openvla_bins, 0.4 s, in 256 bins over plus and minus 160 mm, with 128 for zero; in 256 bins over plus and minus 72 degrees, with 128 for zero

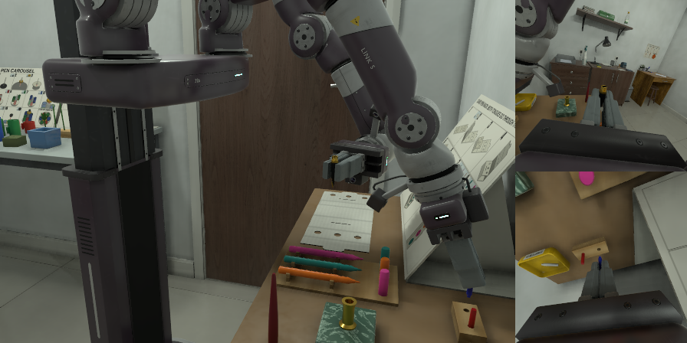R 290 141 561, 39 92 10, 43 -28 86, 5. L 127 -2 683, -60 24 -77, -80 -18 57, 11. Camera 1170, 0 -96 -29

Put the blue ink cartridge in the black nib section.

122 81 119 128 127 128 0 128 128 128 128 128 128 0
